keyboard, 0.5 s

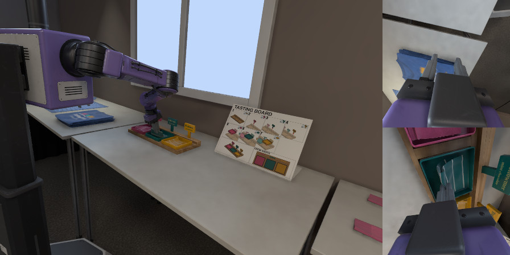R -179 408 1229, 22 94 24, 63 -33 70, 3. L -655 302 1320, 9 99 11, -66 14 -74, 44. Base. Camera 473, 2 29 96, 100 -8 0

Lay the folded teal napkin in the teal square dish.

R> a6 f21 s5 k2 j2 x1
